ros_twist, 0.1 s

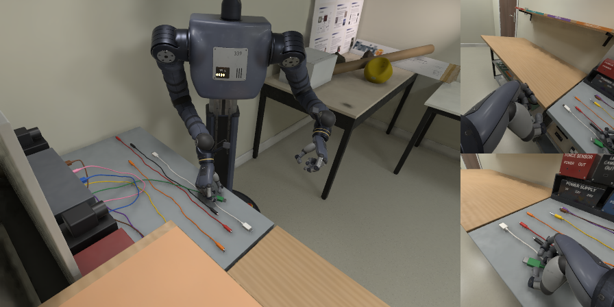R 342 -37 14, 22 45 -87, 90 -44 0, 13, tips 17 27 107, 17 67 108, 6 43 74, -10 40 66, -21 39 59. L 358 253 174, 24 -73 -65, -95 -31 0, 13, tips 17 -27 107, 17 -67 108, 6 -44 74, -10 -40 66, -21 -39 60. Base. Camera 1105 -101 786, -80 10 -59, 8 99 6

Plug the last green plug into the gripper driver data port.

right_twist: {linear: {x: 0.001, y: 0.002, z: -0.026}, angular: {x: 0.05, y: -0.04, z: -0.04}}
right_gripper: {position: 0.013}
right_thumb: {thumb_x: 0.000, thumb_y: 0.000, thumb_z: 0.000}
right_index: {index_x: 0.000, index_y: 0.000, index_z: 0.000}
right_middle: {middle_x: 0.000, middle_y: 0.000, middle_z: 0.000}
right_ring: {ring_x: 0.000, ring_y: 0.000, ring_z: 0.000}
right_little: {little_x: 0.000, little_y: 0.000, little_z: 0.000}
left_twist: {linear: {x: 0.000, y: 0.000, z: 0.000}, angular: {x: 0.00, y: 0.00, z: 0.00}}
left_gripper: {position: 0.013}
left_thumb: {thumb_x: 0.000, thumb_y: 0.000, thumb_z: 0.000}
left_index: {index_x: 0.000, index_y: 0.000, index_z: 0.000}
left_middle: {middle_x: 0.000, middle_y: 0.000, middle_z: 0.000}
left_ring: {ring_x: 0.000, ring_y: 0.000, ring_z: 0.000}
left_little: {little_x: 0.000, little_y: 0.000, little_z: 0.000}
cmd_vel: {linear: {x: 0.000, y: 0.000}, angular: {z: 0.00}}
